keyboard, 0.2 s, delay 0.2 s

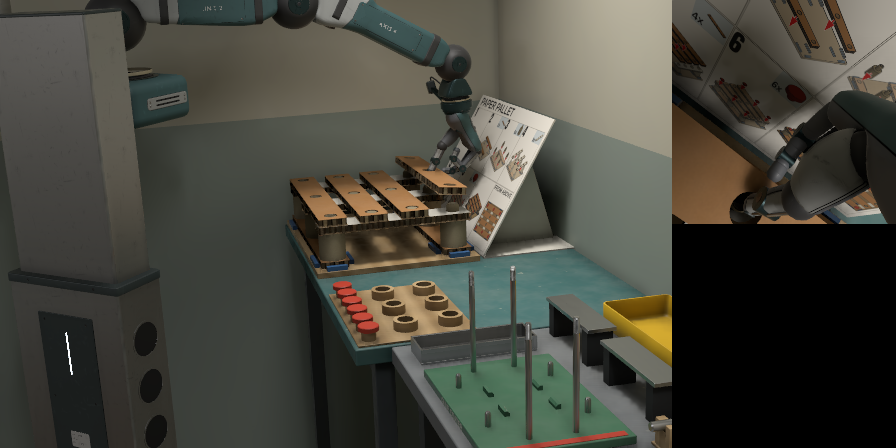R 208 441 2041, -54 84 -7, 83 55 12, 8, tips 19 18 127, 20 43 114, 5 40 64. Base. Camera 563, -1 25 97, 100 6 0

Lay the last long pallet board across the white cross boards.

> q1 l1 x8
